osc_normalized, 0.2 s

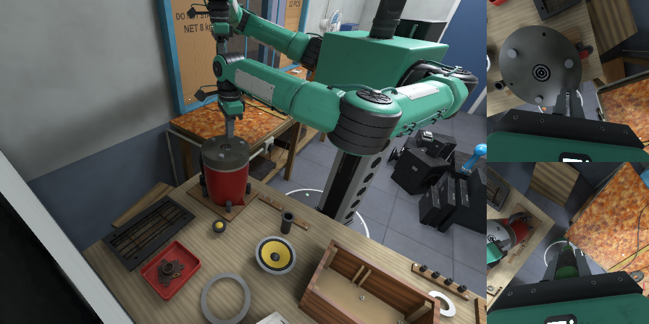R 498 -297 401, 0 0 -100, -26 -97 0, 29. L 571 -60 233, 0 -1 -100, -12 -99 1, 8. Base. Camera 837 516 602, -39 -69 -61, -88 46 4

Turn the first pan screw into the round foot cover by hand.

[0.000, 0.000, 0.000, 0.000, 0.000, 0.000, 1.00, 0.001, -0.002, 0.000, 0.002, -0.004, -0.642, 1.00, 0.000, 0.000, 0.000]
